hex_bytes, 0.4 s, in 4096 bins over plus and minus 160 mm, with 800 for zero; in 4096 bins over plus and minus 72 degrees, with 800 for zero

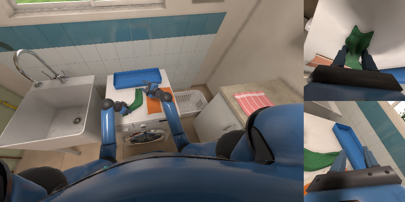R -62 563 502, -67 26 70, 26 -79 55, 50. L -185 707 376, 32 89 33, -72 0 70, 44. Base. Camera 1574, 0 84 54, 100 0 0

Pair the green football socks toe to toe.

83D8A06B972E8B8B417788057FC7FE7FF8007F8DC9800800800
